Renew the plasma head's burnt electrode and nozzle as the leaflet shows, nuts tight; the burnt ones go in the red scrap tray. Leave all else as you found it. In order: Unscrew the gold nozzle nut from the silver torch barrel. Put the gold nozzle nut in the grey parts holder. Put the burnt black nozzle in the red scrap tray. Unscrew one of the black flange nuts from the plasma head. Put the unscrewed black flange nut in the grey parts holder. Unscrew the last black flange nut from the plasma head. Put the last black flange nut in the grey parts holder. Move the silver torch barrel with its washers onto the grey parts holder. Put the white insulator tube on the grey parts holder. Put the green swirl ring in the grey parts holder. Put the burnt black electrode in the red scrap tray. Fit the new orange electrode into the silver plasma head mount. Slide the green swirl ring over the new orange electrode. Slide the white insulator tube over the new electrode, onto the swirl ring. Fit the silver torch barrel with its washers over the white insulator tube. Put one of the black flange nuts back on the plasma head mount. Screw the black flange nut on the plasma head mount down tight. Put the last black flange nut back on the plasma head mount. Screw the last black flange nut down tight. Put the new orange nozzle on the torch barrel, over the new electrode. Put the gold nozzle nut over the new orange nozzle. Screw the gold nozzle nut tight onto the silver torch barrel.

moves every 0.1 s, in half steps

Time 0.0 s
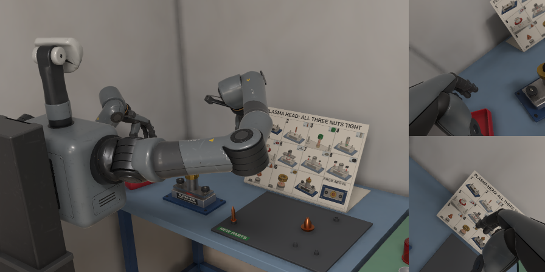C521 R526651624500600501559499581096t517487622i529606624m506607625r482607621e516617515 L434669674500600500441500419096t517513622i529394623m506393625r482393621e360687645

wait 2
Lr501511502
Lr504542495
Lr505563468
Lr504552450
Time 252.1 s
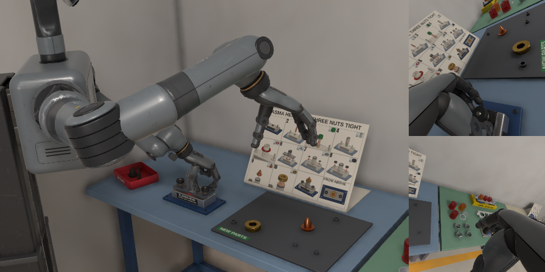C521 R536607510501600500599499516096t517487622i529606623m506607625r482607621e453573439 L489701645500600500400500492038t523480623i526424625m506428624r487459560e388618676

Li500500499m500494501r500501506
Lt497500501i500501500m500502501r500500504
R498498504 Lr500500503
L498500504t499500500
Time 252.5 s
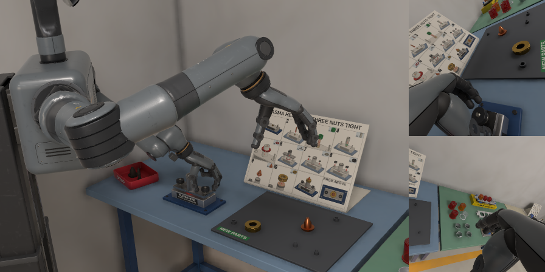C521 R536607509501600500599499516096t517487622i529606623m506607625r482607621e453573439 L489701645500600500400500492043t517483624i526424625m506423625r487460566e388618676

R500500500
hold
R500500498 L502500498
hold
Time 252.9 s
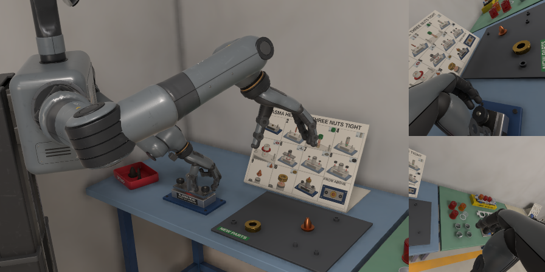C521 R536607509501600500599499516096t517487622i529606623m506607625r482607621e453573439 L489701645500600500400500492043t517483624i526424625m506424625r487460567e388618676

hold
L500486500
L500470498500498500500
L498460500500490500500
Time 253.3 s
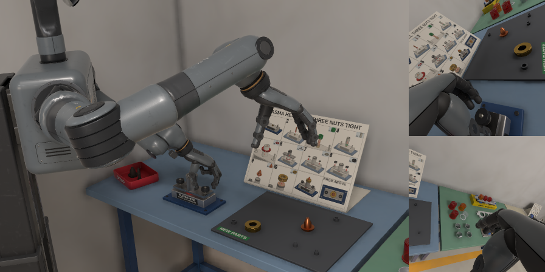C521 R536607510501600500599499516096t517487622i529606623m506607625r482607621e453573439 L489698645500600500400500491043t517483624i526424625m506424625r487460567e387616676

L498456500500478500500
L500456500502458500500e495516491
L500460500502442500500e501538480
L500464498500434500500e508554471
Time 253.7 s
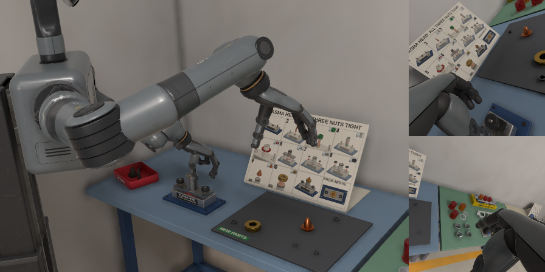C521 R536607510501600500599499516096t517487622i529606623m506607625r482607621e453573439 L489689645501600500407501463043t517483624i526424625m506424625r487460567e386619675

L502466498500434500500e516558468
L502468498502442500500
L500474500502452500500
L500486500500472500500
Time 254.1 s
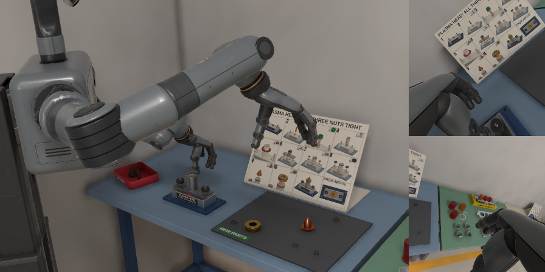C521 R536607509501600500599499516096t517487622i529606623m506607625r482607621e453573439 L489682645502600500432501427043t517483624i526424625m506424625r487460567e390630668

L500496500500490502500
hold
hold
B500500499
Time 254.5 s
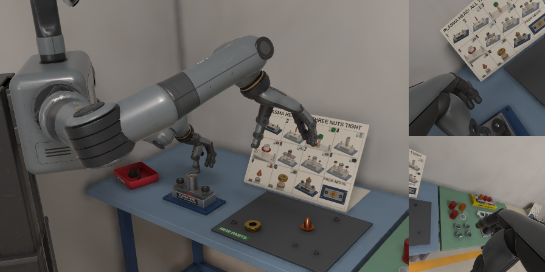C521 R536607510501600500599499516096t517487622i529606623m506607625r482607621e453573439 L489681645501600500435500424043t517483624i526424625m506424625r487460567e391632667

B500500489
B500500472
L500498496 B500500453
R499500494 L501498494 B500500442
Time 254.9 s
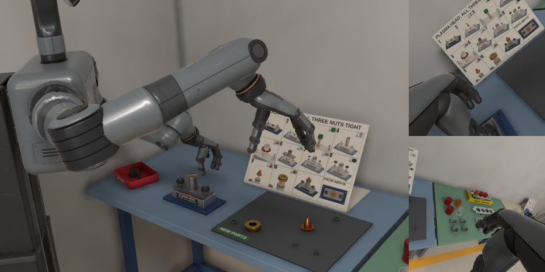C521 R532607500501600500600499509096t517487622i529606623m506607625r482607621e445573435 L495682638501600500430500429043t517483624i526424625m506424625r487460567e399632667

B500500439
R499500496 B500500444
B500500455
B500500472
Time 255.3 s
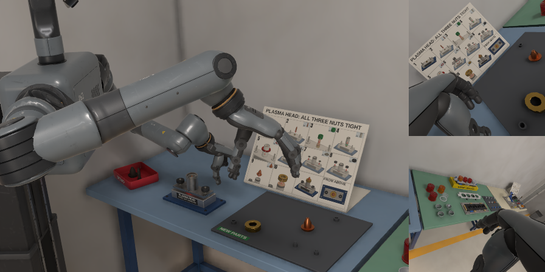C521 R521607475501600501600499492096t517487622i529606623m506607625r482607621e423573427 L508681618501600500419500442043t517483624i526424625m506424625r487460567e418632664

R501500506
R501500506 L500500504
hold
L500500502
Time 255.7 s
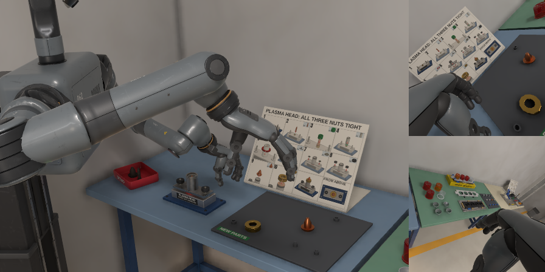C521 R519607474501600500599499490096t517487622i529606623m506607625r482607621e421573427 L509681617501600500418500443043t517483624i526424625m506424625r487460567e420632663

L500500500
hold
hold
hold
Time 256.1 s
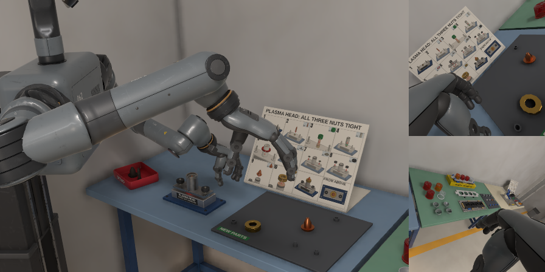C521 R519607474501600500600499490096t517487622i529606623m506607625r482607621e421573427 L509681617501600500418500443043t517483624i526424625m506424625r487460567e420632663

L500492500
L504484499
L528480489500496500500
L555484477500494500500
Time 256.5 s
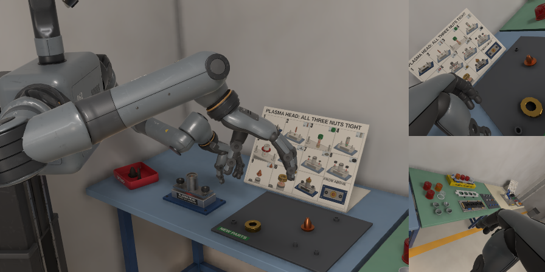C521 R519607474501600500600499490096t517487622i529606623m506607625r482607621e421573427 L511678616501600500419500442043t517483624i526424625m506424625r487460567e422633662

L579494466500492500500
L594506459500490500500e592524443
L598514460500488500500e592516439
L598518460500488498500
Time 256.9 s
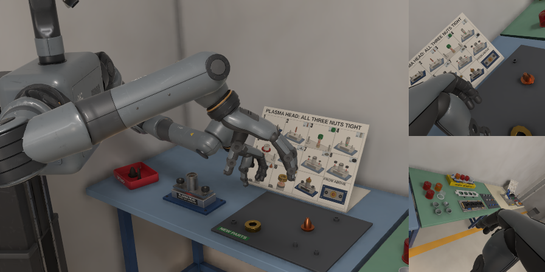C521 R520607474501600500600499490096t517487622i529606623m506607625r482607621e421573427 L531679608500600500423500436043t517483624i526424625m506424625r487460567e441638650

L596524460500490498500
L594530461500490498500
L591538463500488498500
L587548465500488498500
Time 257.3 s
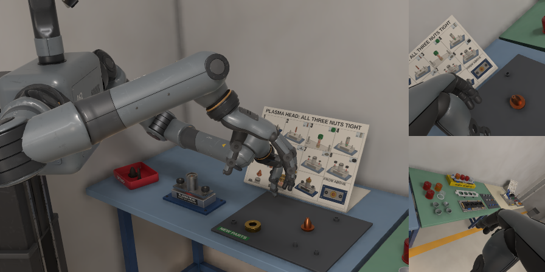C521 R519607474501600500600499490096t517487622i529606623m506607625r482607621e421573427 L551686599500600500429500429043t517483624i526424625m506424625r487460567e458638633

L577560467500490498500e558482423
L564568474500490498500
L538558487
L513542496498496498500
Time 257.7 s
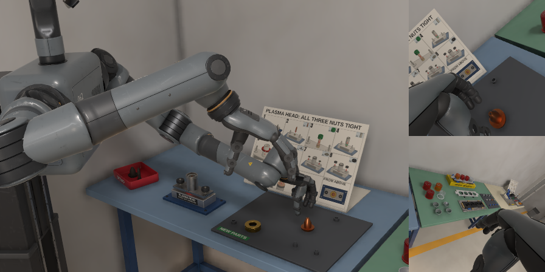C521 R520607473501600500600499490096t517487622i529606623m506607625r482607621e421573427 L565699593499600500434500425043t517483624i526424625m506424625r487460567e469634617

L502524500
L500508502500500498500
hold
hold
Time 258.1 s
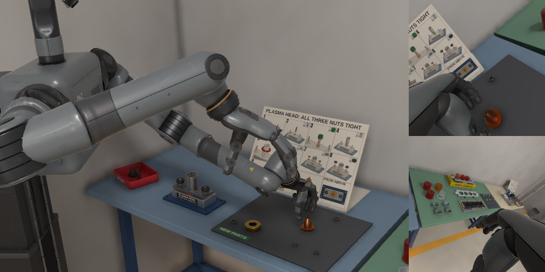C521 R519607474501600500600499490096t517487622i529606623m506607625r482607621e421573427 L565702593500600500435500424043t517483624i526424625m506424625r487460567e469635615

L508512501
L516524500
L512528498
L504532499
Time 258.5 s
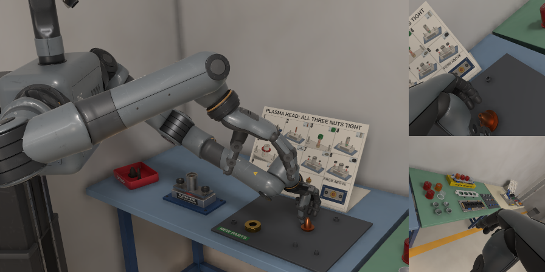C521 R520607474501600500600499490096t517487622i529606623m506607625r482607621e421573427 L567706593500600500435500424043t517483624i526424625m506424625r487460567e471633610

L500528500
L500522500
L500512502
hold
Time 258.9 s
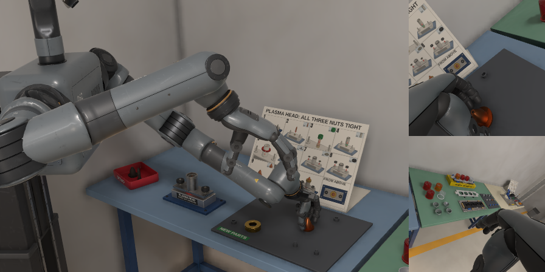C521 R520607474501600500600499490096t517487622i529606623m506607625r482607621e421573427 L568711593500600500435500424043t517483624i526424625m506424625r487460567e471633607

hold
Lt500497500i500503500m500503500
Lt500495500i499506500m500506500
Lt500495500
Lt500495500i499506500m500506500
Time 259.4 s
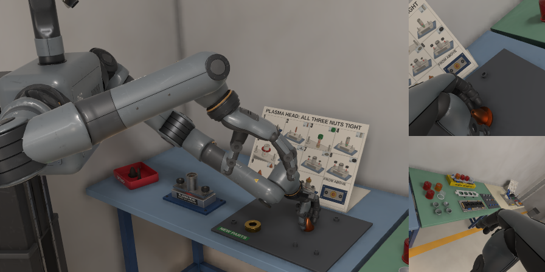C521 R520607474501600500600499490096t517487622i529606623m506607625r482607621e421573427 L568711593500600500435500424034t517479624i526429625m506429625r487460567e471633607

Lt500495500i499506500m500506500
Lt500495500i499506500m500506500
Lt500495500i499506500m500506500
Lt500495500i499506500m500506500
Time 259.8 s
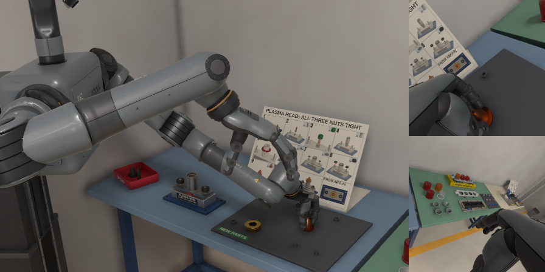C521 R520607474501600500600499490096t517487622i529606623m506607625r482607621e421573427 L568711593500600500435500424022t517474624i525436625m506436625r487460567e471633607

Lt500494500i499506500m500506500
Lt500499499i500501499m500506499
Lt500494499i500504499m500502499
L498502500t501488497i499507498m500504498r500500498
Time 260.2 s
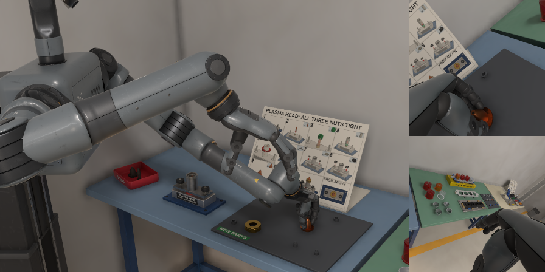C521 R520607474501600500600499490096t517487622i529606623m506607625r482607621e421573427 L568711593501600500435500424018t517473624i525438625m506440625r487460567e471633607

Lt501485496m500504497r500500497
hold
Li499508497r500500497
Lm500506498r500500497
hold
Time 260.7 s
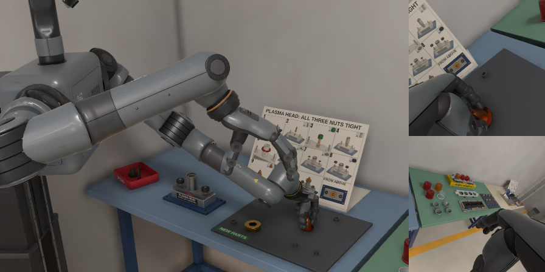C521 R520607474501600500600499490096t517487622i529606623m506607625r482607621e421573427 L567711593501600500435501424016t517471624i525438625m506439624r487460562e471633607

Lr500500497
Lt502486497
L500498500t502485496r500499497
L500492500
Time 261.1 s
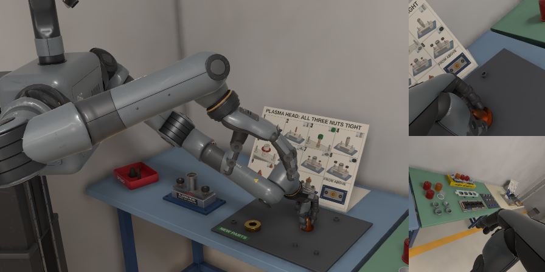C521 R520607474501600500600499490096t517487622i529606623m506607625r482607621e421573427 L567711593500600500435500424016t517471624i525438625m506440625r487459559e471633607

L498482502r500499498
L487456508t502484496i499509498m500507497r500499498
L471434519
L451430536t502483495i499510497r500499499e462516592
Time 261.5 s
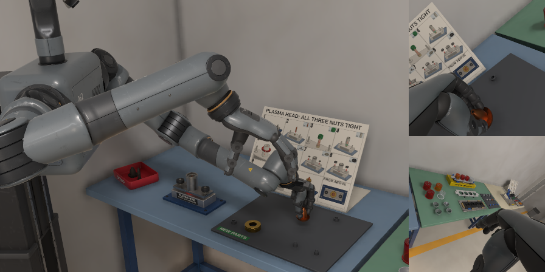C521 R520607473501600500600499490096t517487622i529606623m506607625r482607621e421573427 L563700596501600500435501424016t517471624i525438625m506439625r486458556e468636616

L433436548
L423448553
L418456556
L416462558
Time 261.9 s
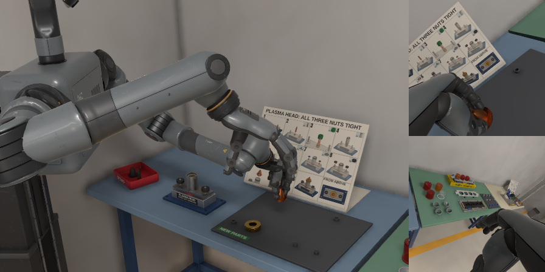C521 R520607474501600500600499490096t517487622i529606623m506607625r482607621e421573427 L547689608502600500435501424016t517471624i525438625m506439625r486457556e455639636

L414468560e428498578
L412472559e426490573
L412476559e421486565
L412478559e416482562
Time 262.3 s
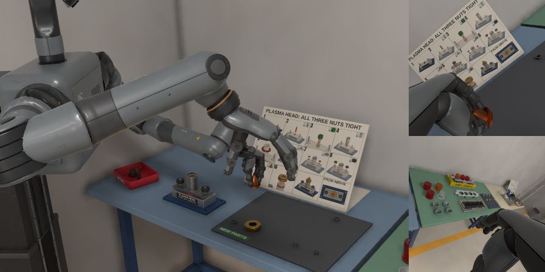C521 R520607474501600500600499490096t517487622i529606623m506607625r482607621e421573427 L527684621501600500435501424016t517471624i525438625m506439625r486457556e437638652

L414482560e416474558
L412484559e412466556
L410486559e407458551
L412490559e406450545
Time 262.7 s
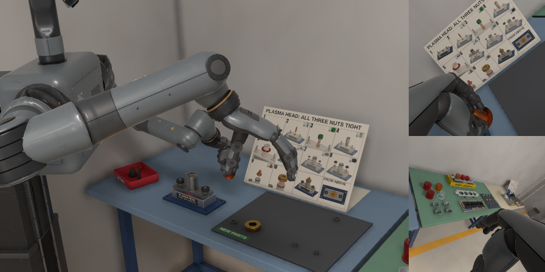C521 R520607474501600500600499490096t517487622i529606623m506607625r482607621e421573427 L508680634501600500434501425016t517471624i525438625m506439625r486457556e418631664

L412492559e404442538
L412494559
L414498560
L414506558
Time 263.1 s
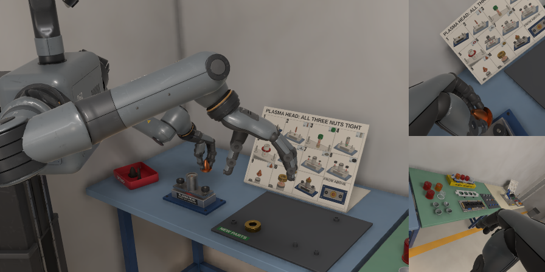C521 R520607474501600500600499490096t517487622i529606623m506607625r482607621e421573427 L489679647501600500434501425016t517471624i525438625m506439625r486457556e396617671

L421512553e411438499
L443520537t503483495e442460495
L469524520e468486494
L489516511e488498497
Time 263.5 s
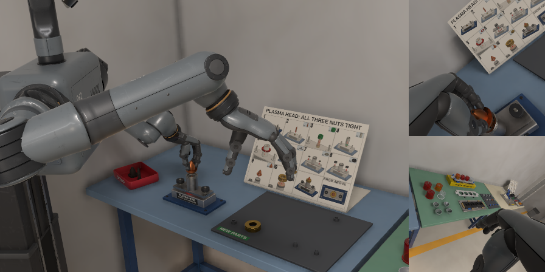C521 R519607474501600500600499490096t517487622i529606623m506607625r482607621e421573427 L478684654501600500434501425016t517471624i525438625m506440625r486457556e382608670

Le498498500
hold
hold
hold
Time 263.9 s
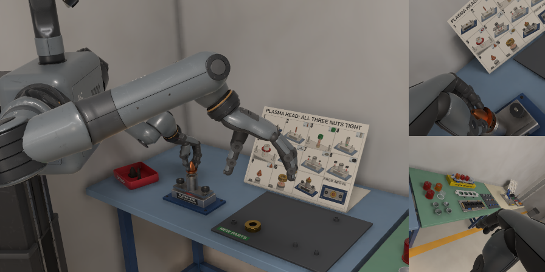C521 R520607474501600500600499490096t517487622i529606623m506607625r482607621e421573427 L478684654501600501434501425016t517471624i525438625m506440625r486457556e382608670

hold
L500504498510500497500
L499506496521500497500
L499508496525500495500
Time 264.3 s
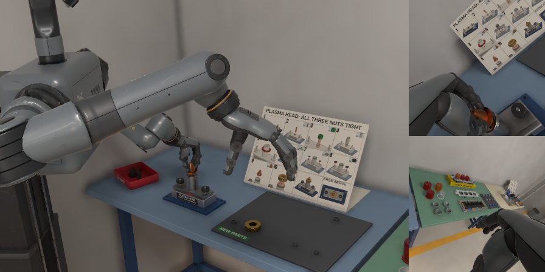C521 R520607474501600500600499490096t517487622i529606623m506607625r482607621e421573427 L478685654503599511434510425016t517471624i525438625m506440625r486457556e383610669

L499508496523498495500
L499508496512498498500
L500508498504500500500
L500504498
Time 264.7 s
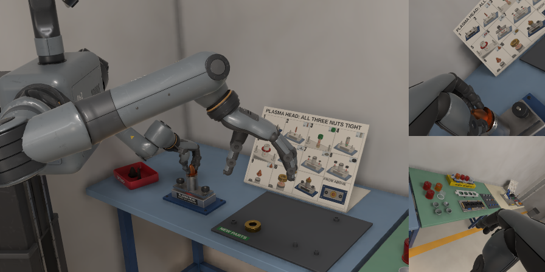C521 R519607474501600500600499490096t517487622i529606623m506607625r482607621e421573427 L478687654504598519435517426016t517471624i525438625m506440625r486457556e385615668

L499502494
L499500492e504500502
L499500494498500500500e503496504
L500502502488500500500
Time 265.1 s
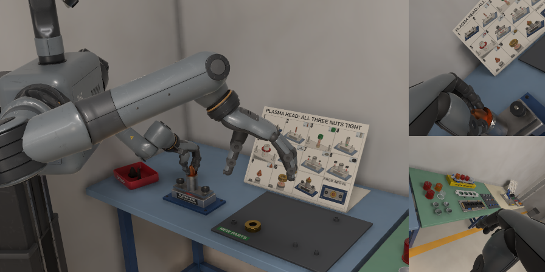C521 R520607474501600500600499490096t517487622i529606623m506607625r482607621e421573427 L478687653504598518435516426016t517471624i525438625m506439625r486457556e385615669

L501504506476500501500
L501504508473500503500
L501504508480500501500
L499504506488500500500
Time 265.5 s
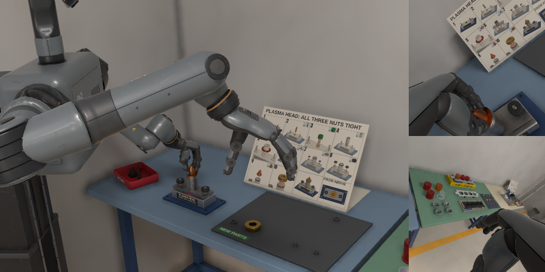C521 R519607474501600500600499490096t517487622i529606623m506607625r482607621e421573427 L478688654503600501435502424016t517471624i525438625m506440625r486457556e382610669

L500502502
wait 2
Lt502487497i499508498m500506498
L500500500t501496499i500503499m500502499
Lt500501500i500499500m500499500
L500500500t500501500i500499500
Lt500501500i500498500m500498500
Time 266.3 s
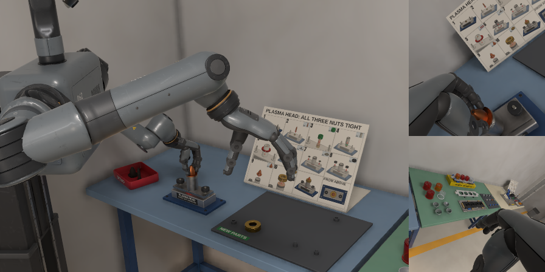C521 R520607474501600500600499490096t517487622i529606623m506607625r482607621e421573427 L478688654503600500435502424019t517473624i525436625m506438625r486457556e381610669

Lt500502500i500498500m500497500
Lt500505500i501493500m500493500r500501502
Lt500508500i501491500m500490500r500501505
Lt500504500i501493500m500493500r500503506
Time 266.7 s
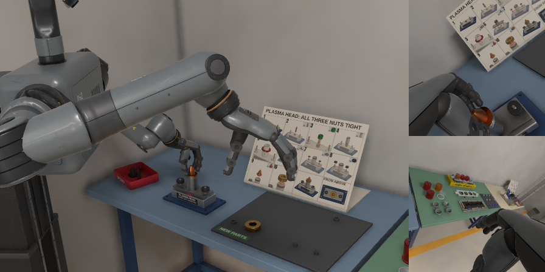C521 R519607474501600500600499490096t517487622i529606623m506607625r482607621e421573427 L478688654503600500435502424033t517479624i526429625m506430625r487458559e381610669

Li500497499r500502506
Lr500501505
Lr500500504
L500498500t500501500i500499500m500498500
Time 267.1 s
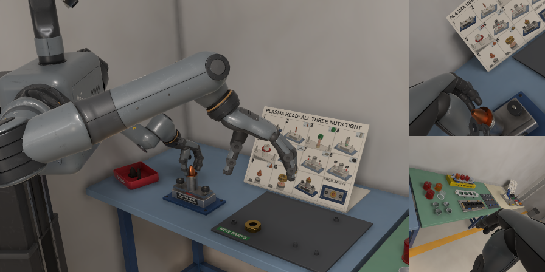C521 R519607474501600500600499490096t517487622i529606623m506607625r482607621e421573427 L478688654503600500435502424035t517479624i526427624m506428625r487460566e381610669

L500488500t500507499i501493500m500493499
L500474500t500512499i501488500m500487499e497484506
L500458500t500513500i501487500m500487500e495476507
L502450496e499476508
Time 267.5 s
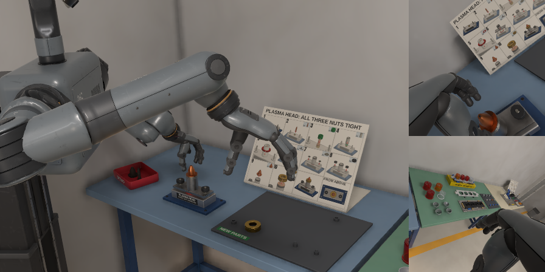C521 R520607474501600500600499490096t517487622i529606623m506607625r482607621e421573427 L478681654503600500435502424060t517491624i527415625m506415624r487460566e381606670

L519458476e523498511
L540472455i500499500e553526513
L559490435
L568504424
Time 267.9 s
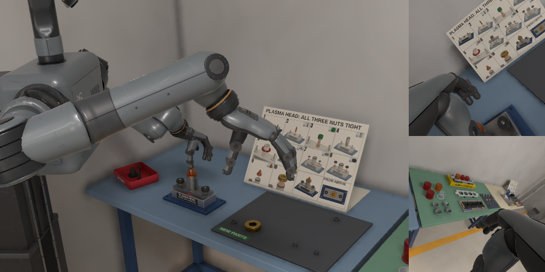C521 R519607474501600500600499490096t517487622i529606623m506607625r482607621e421573427 L488676643503600500435502424064t517494624i527413625m506413625r487460566e391611672

L573512418500500502500
L573518418
L571520418
L569524418500500500500
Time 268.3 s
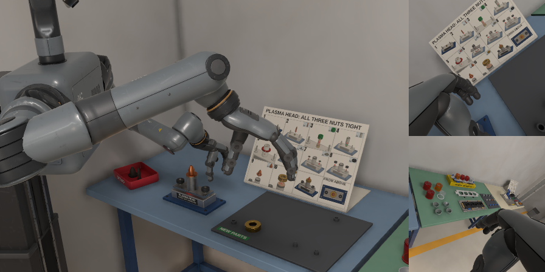C521 R520607474501600500600499490096t517487622i529606623m506607625r482607621e421573427 L503681625502600500436501424064t517494624i527413625m506413625r487460566e413629666

L569530418e590556443
L568536422e584544440
L566544426
L561552429498500500500
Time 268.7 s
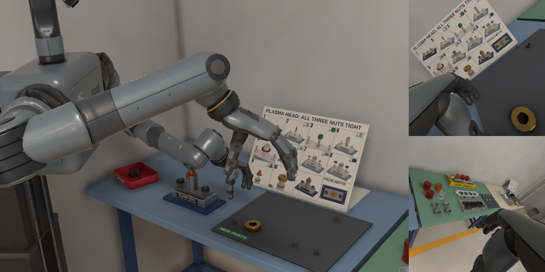C521 R520607474501600500600499490096t517487622i529606623m506607625r482607621e421573427 L518690608501600501436501423064t517494624i527413625m506413625r487460566e432640652

L552564436
L543572449
L524562471
L509546491498500500500e510504485
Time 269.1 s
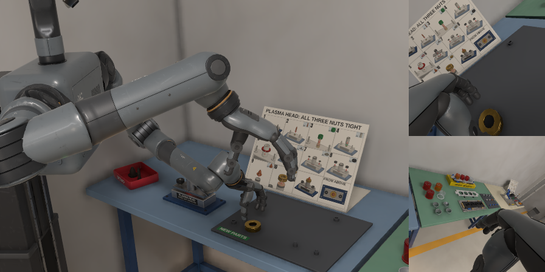C521 R520607473501600500600499490096t517487622i529606623m506607625r482607621e421573427 L526703598501600500436501424064t517494624i527413625m506413625r487460566e441645639

L502524502
L498508504
L498502502
hold
